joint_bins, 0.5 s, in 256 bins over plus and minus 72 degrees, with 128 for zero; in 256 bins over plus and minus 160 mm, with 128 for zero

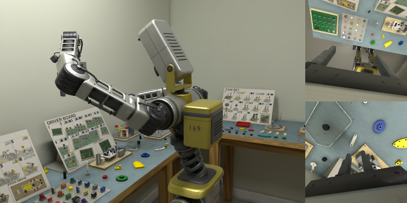R joints 92 49 -102 82 -86 78 154, 514 -294 124, 2 3 -100, -85 53 0, 28. L joints 134 44 -97 86 -58 115 -133, 403 236 463, 0 0 -100, 0 -100 0, 110. Torso joints 448. Base. Camera -470 1035 629, 52 -83 -19, -85 -52 -2

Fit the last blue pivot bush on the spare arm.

131 154 125 127 130 125 126 65 128 128 128 128 128 128 128 255 127 128 128 128
